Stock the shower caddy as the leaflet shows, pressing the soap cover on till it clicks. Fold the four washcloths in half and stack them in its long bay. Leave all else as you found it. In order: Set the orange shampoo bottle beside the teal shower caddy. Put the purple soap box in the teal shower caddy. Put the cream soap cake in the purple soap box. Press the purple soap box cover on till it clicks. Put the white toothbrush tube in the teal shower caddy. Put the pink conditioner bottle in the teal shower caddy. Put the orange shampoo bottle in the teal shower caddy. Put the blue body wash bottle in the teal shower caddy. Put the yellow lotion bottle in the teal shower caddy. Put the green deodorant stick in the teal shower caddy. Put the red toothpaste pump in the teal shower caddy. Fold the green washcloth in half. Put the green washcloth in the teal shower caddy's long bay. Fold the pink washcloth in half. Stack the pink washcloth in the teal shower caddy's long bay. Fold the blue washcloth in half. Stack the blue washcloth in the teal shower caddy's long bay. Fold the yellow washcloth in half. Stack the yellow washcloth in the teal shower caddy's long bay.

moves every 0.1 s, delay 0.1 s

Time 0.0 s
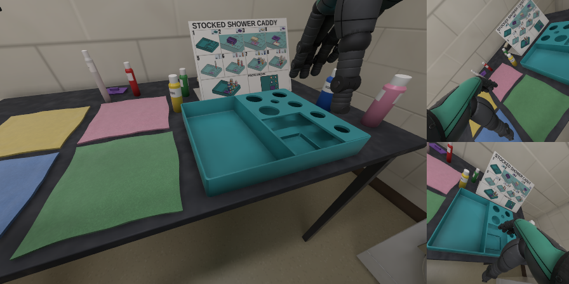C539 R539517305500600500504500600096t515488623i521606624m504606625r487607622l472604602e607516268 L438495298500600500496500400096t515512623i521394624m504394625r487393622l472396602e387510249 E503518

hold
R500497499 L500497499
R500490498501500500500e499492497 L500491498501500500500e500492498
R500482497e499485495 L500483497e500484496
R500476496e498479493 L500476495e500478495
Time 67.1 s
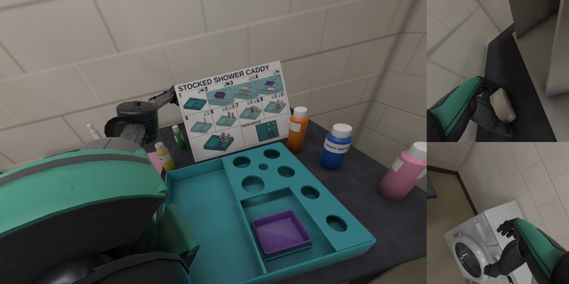C535 R634555230515597479581500559082t515498624i521595625m503595625r487595621l473596606e599544148 L476597437503600509412507453094t515508624i521399625m504399625r488398622l472398604e449539342 E554529

Lt500495500i500505500m500505500r500505500l500504502
Lt500496500i500504500m500505500r500505500
Lt500495500i500504500m500505500r500505500l500502501
Lt500495500i500504500m500505500r500505500l500502501
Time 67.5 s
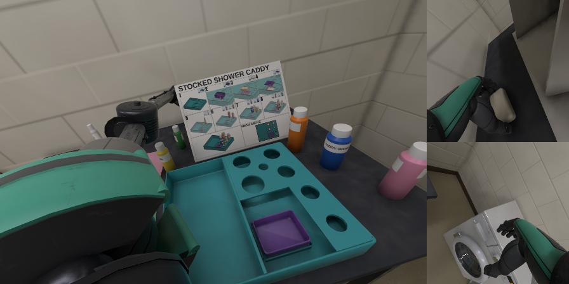C535 R634555230515597479581500559082t515498624i521595625m503595625r487595621l473596606e599544148 L476597437503600509412507453082t515502624i521405626m504405625r488404622l472402606e449539342 E554529

Lt499500500i500504500m500505500r500505500
Li500499500m500505500r500505500l500503501
Lt500491501i500502500m500501500l501507503
Lt501480501i500506501m500501500r500501500
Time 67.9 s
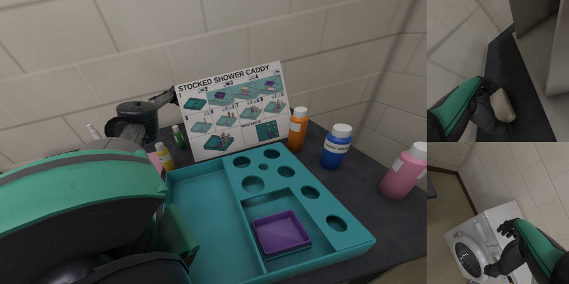C535 R634555230515597479581500559082t515498624i521595625m503595625r487595621l473596606e599544148 L476597437503600509412507453079t515502624i521408626m504409625r488410621l472405607e449539342 E554529

Lt501473500i500511501m500502500r500501500
Lt501476500m500505500
Lt500479499
Lr500504500
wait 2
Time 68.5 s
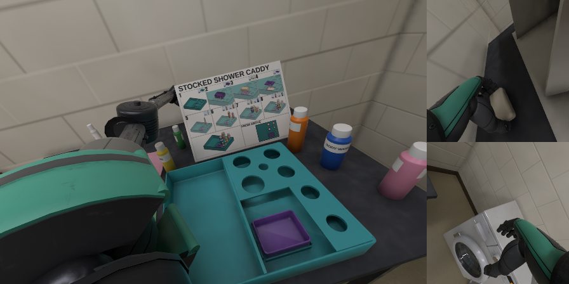C535 R634555230515597479581500559082t515498624i521595625m503595625r487595621l473596606e599544148 L476597437503600509412507453075t516498625i521408626m504408625r487408621l473410609e449539342 E554529

L495492499
L489485498
L481482496
L477485495
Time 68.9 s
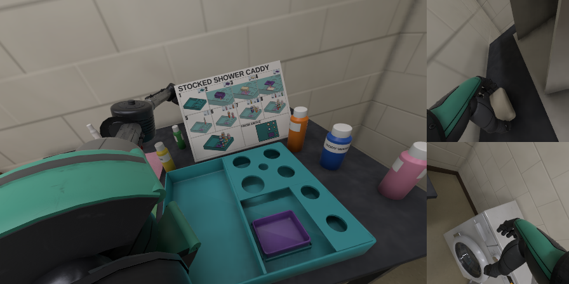C535 R634555230515597479581500559082t515498624i521595625m503595625r487595621l473596606e599544148 L472592436503600509412507453075t516498625i521408626m504408625r487408621l473410609e445538340 E554529

L475488494
L477492495
L479494495
L481496495
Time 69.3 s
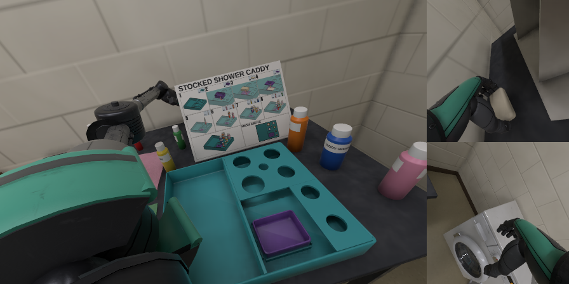C535 R634555230515597479581500559082t515498624i521595625m503595625r487595621l473596606e599544148 L462588434503599510412507452075t516498625i521408626m504408625r487408621l473410609e439537338 E554529

L483498495
L487499496
L493499498t498479500r501504500
hold
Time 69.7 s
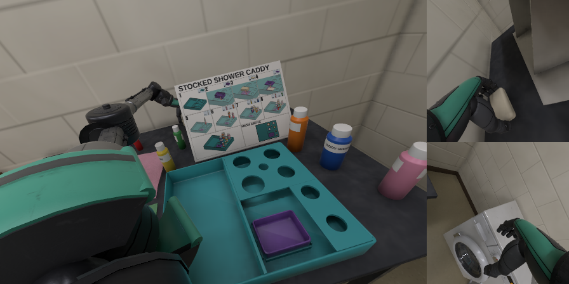C535 R634555230515597479581500559082t515498624i521595625m503595625r487595621l473596606e599544148 L457588433503600509412507453075t516498625i521408626m504408625r487408621l473410609e436537337 E554529

hold
hold
R500500493501501501500 L485492495
R501499486502501501500 L471484489
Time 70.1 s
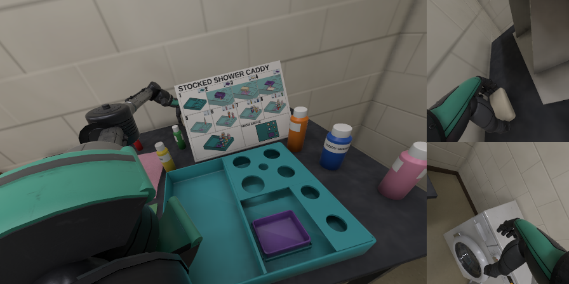C535 R634555229515597480581500558082t515498624i521595625m503595625r487595621l473596606e598544147 L455587432503600509412507453075t515498625i521408626m504408625r488408621l473410609e434537336 E554529

R500498481503501501500 L462476483500499500500
R500498479503502501500 L463472480
R501498478503503502500 L466469478t501479499i499511500
R502499477503502503500 L470466476500501500500
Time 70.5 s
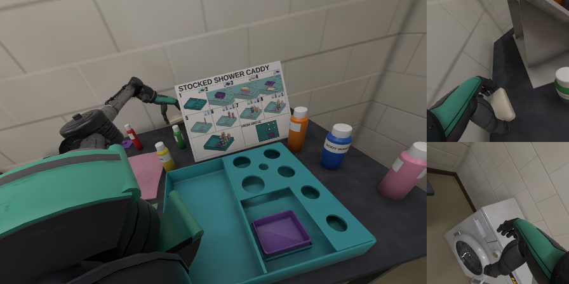C535 R634555221512598483583499556082t515498624i521595625m503595625r487595621l473596606e593541138 L440576424503599510413507452075t515498625i521408626m504408625r488408621l473410609e423538329 E554529

R502499476503502502500 L475463474e481506485
R501499476503502502500 L480462471499502500500e484507486
R501499476503503502500 L487463467
R502498476503503502500 L494466463499503500500
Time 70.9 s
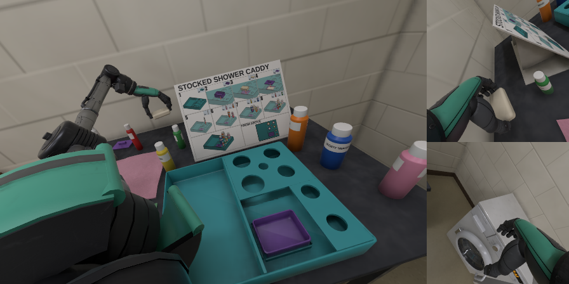C535 R635554211509599487585499553082t515498624i521595625m503595625r487595621l473596606e583534127 L431560412503599510412507453075t515498624i521408625m504408625r488408621l473410609e415541321 E554529

R502499476503502502500 L503474457499503500500
R502499477504502502500 L512479454499503500500
R502499478503502502500 L517484453499504500500
R502499479503502502500 L520487453499504500500e486514475
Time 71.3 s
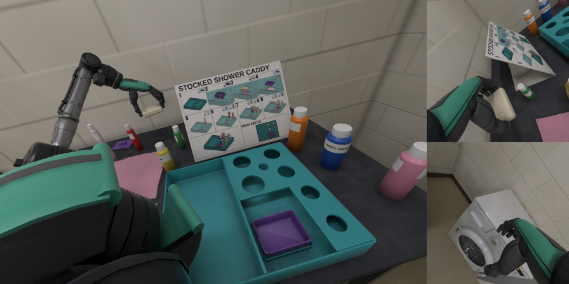C535 R635554201506599492586499550082t515498624i521595625m503595625r487595621l473596606e572527120 L434551393503599510410507457075t515498624i520408625m504408625r488408621l473410609e407546310 E554529

R502499480503502502500 L523490453499504499500e490516476
R501499481503502502500 L525493454499504499500e491515477
R501498482502502501500 L530497458499504499500e493512480
R501499483502502501500 L536501462499505500500e496510486
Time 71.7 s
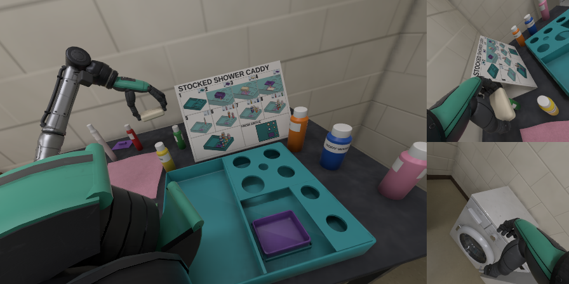C535 R636554193503600496588499548082t515498624i521595625m503595625r487595621l473596606e564523116 L444548374503599510408507461075t516498624i520408625m504408625r488408621l473410609e402552300 E554529

R501499484502502501500 L542502469499505500500e499508493
R501499485502502501500 L546502474499505499500
R501500486502501501500 L548503478499505499500
R501500488502501501500 L549504480499505499500
